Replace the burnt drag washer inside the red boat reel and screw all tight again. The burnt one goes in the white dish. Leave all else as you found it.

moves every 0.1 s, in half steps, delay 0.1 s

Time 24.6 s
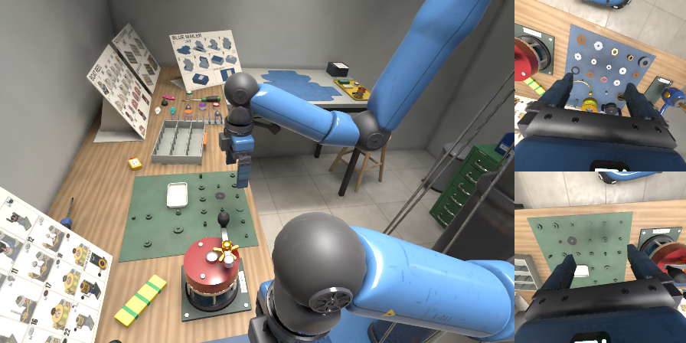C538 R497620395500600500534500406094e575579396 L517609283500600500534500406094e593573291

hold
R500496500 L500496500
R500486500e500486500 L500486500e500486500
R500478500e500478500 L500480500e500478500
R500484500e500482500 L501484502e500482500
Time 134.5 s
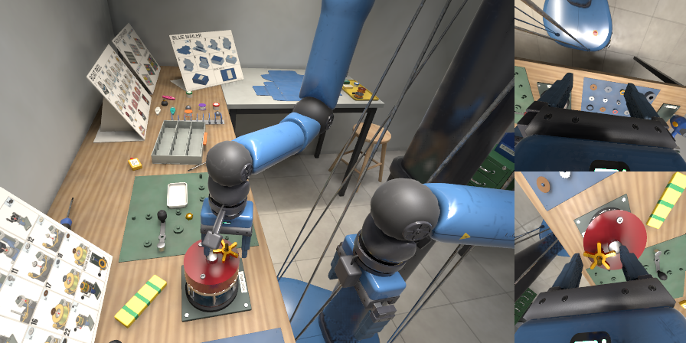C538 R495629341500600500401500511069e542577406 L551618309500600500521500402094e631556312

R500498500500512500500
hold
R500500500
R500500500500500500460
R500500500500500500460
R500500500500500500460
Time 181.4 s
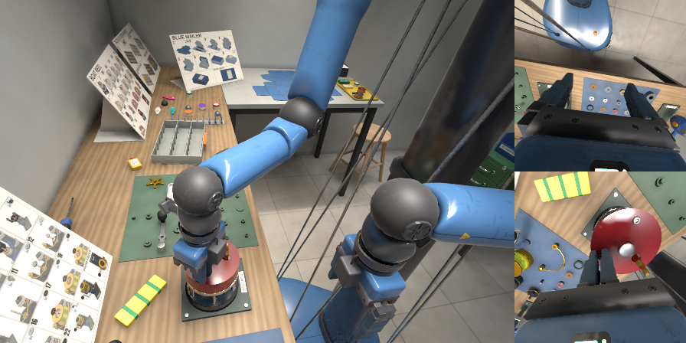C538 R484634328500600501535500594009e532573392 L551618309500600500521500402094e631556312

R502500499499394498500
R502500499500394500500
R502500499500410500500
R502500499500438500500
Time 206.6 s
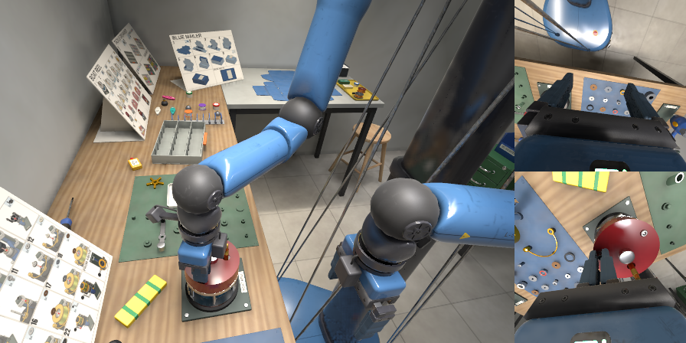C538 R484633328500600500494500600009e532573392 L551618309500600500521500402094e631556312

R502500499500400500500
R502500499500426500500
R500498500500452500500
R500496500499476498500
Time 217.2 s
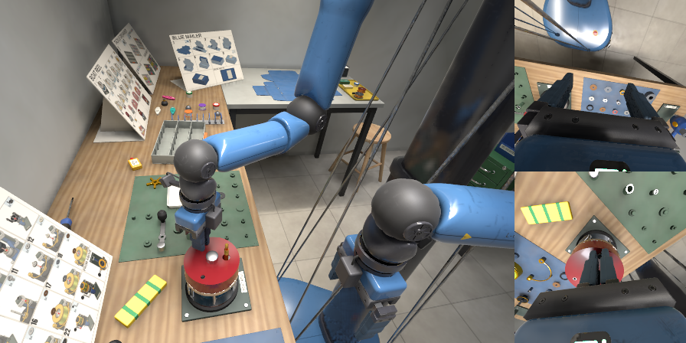C538 R481634347501600500531500595009e537576404 L551618309500600500521500402094e631556312

R496500501498392501500
R496500501500398503500
R497500500500424503500
R497500500500452500500
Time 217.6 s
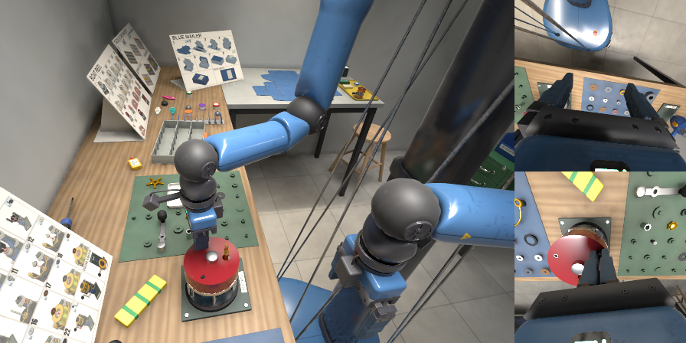C538 R481634348500600500457500590009e537577404 L551618309500600500521500402094e631556312

R497500500500476500500
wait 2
R496500498498500501515
R496500498498500501507
hold
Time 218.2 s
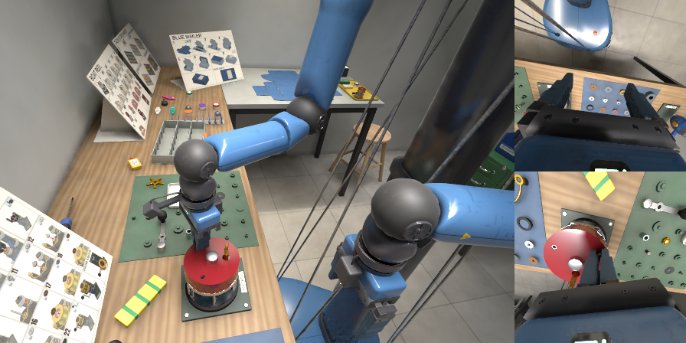C538 R481634348501600500443501582009e537577404 L551618309500600500521500402094e631556312

hold
R498502501500502500500
R500500500500514500500
R503500500500534500500
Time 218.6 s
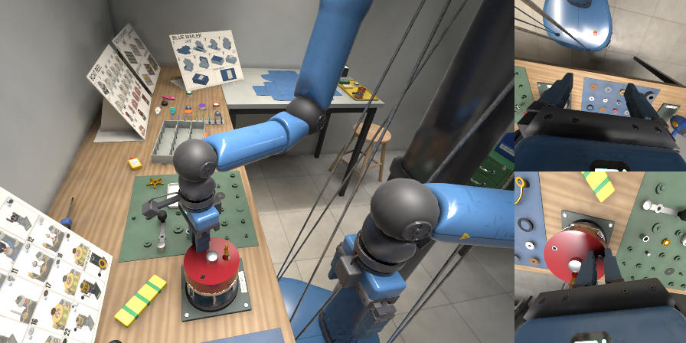C538 R480634348500600500444501583016e537577404 L551618309500600500521500402094e631556312

R503498500500566500500
R500498500500592500500
R500500500500602500500
R500500500500606500500
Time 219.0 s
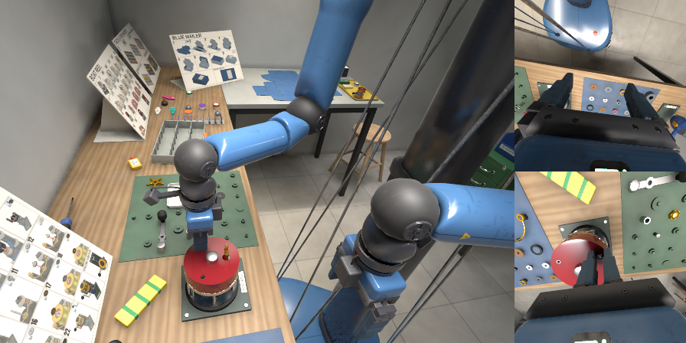C538 R480634348500600499497501600016e537577404 L551618309500600500521500402094e631556312

R500500500502606499500
R500500500502606499500
R500500500500606500500
R500500500500606500500
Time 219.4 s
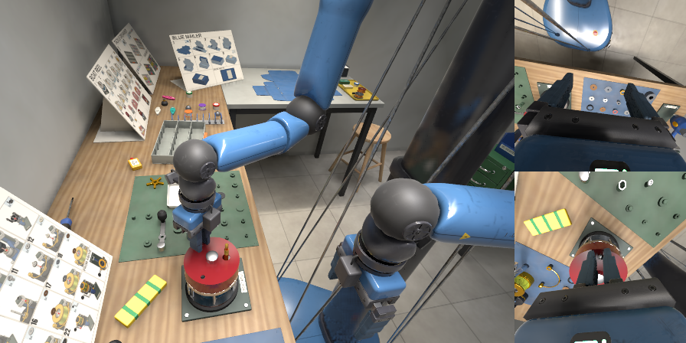C538 R480634348500600500562500578016e537576404 L551618309500600500521500402094e631556312

R500500500500606500500
R500500500500606500500
R500498500500606500500
R500498500500604500500
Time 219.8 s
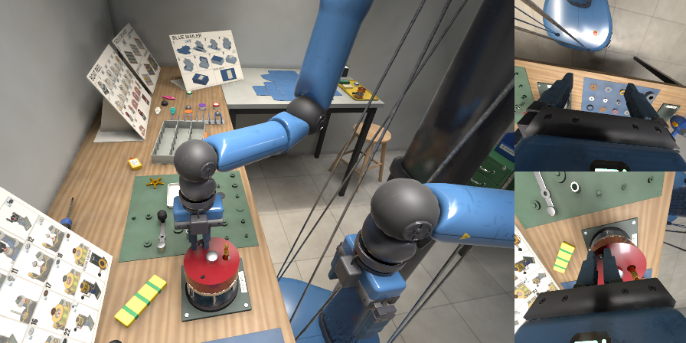C538 R480634348500600500600500508016e537577404 L551618309500600500521500402094e631556312

R500500500500604500500
R500500500500606500500
R500500500500606500500
R500500500500606500500
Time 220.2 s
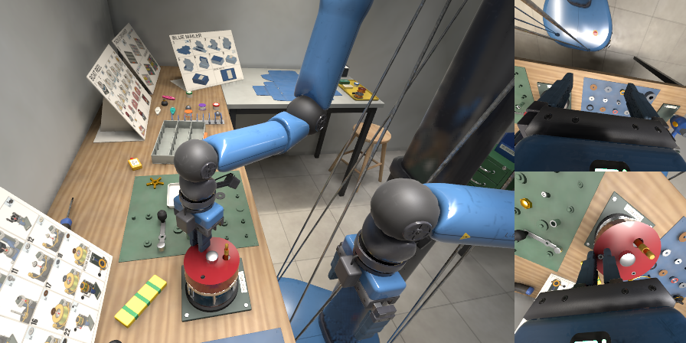C538 R480634348500600500575500434016e537577404 L551618309500600500521500402094e631556312

R500500500500606500500
R500500500500606500500
R500500500499606498500
R500498500499606498500
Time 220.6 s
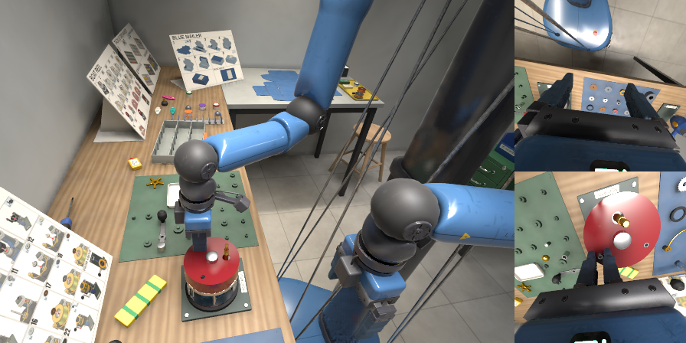C538 R480634348500600500504500400016e537576404 L551618309500600500521500402094e631556312

R500498500500606500500
R500500500500606500500
R500500500500606500500
R500500500500604500500
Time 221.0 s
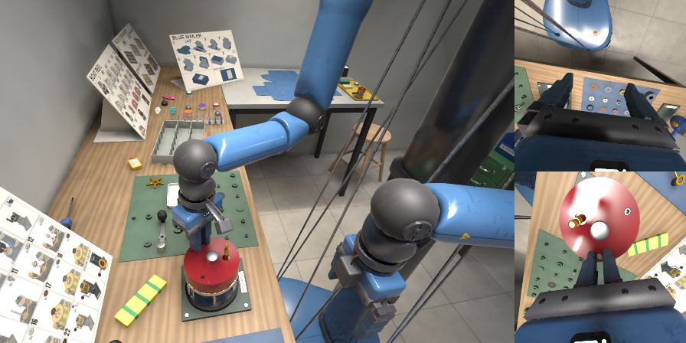C538 R480634347500600500430500428016e537576404 L551618309500600500521500402094e631556312

R500500500500604500500
R500500500500606500500
R500500500500606500500
R500498500500600500500
